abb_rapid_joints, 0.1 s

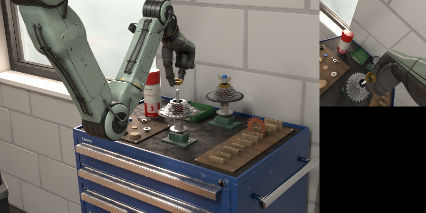R joints -26 19 123 3 -105 -3, 547 258 207, 0 0 -100, 86 51 0, 21, tips 19 29 149, 20 83 150, 8 54 76, -14 52 68. Torso joints 820. Base. Camera -190 -1109 656, 42 85 -33, 89 -46 -5
MoveAbsJ [-25.6,19.1,122.6,3.5,-104.7,-3.2], vmax, fine, tool0;
g_MoveTo 20.7;
Set_thumb [19.5,28.8,148.6];
Set_index [19.9,82.8,149.8];
Set_middle [8.2,54.4,75.5];
Set_ring [-13.8,52.2,67.7];
Set_torso [819.9];
Set_base [0.0,0.0,0.0];

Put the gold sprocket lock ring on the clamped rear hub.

MoveAbsJ [-25.5,18.1,122.2,3.2,-103.0,-3.2], vmax, fine, tool0;
g_MoveTo 5.6;
Set_thumb [19.7,39.6,146.5];
Set_index [21.1,72.4,147.8];
Set_middle [8.2,54.0,75.8];
Set_ring [-13.7,52.3,67.7];
